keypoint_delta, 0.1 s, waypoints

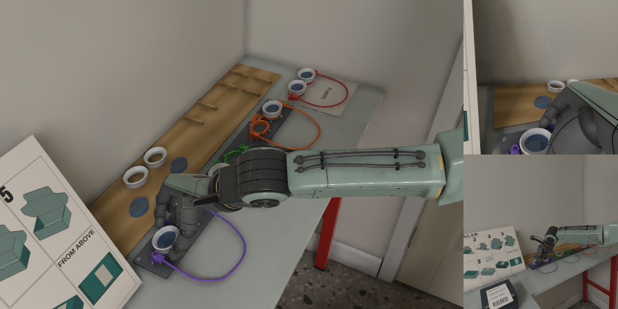R -114 644 518, -38 91 -18, -44 0 90, 35, tips 20 19 149, 19 93 150, 8 53 86, -13 48 78. Base. Camera 1428, 0 66 75, 100 0 0

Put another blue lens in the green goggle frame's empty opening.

R501500500496500504500500496t500500500m500500503r500501502 B500500500
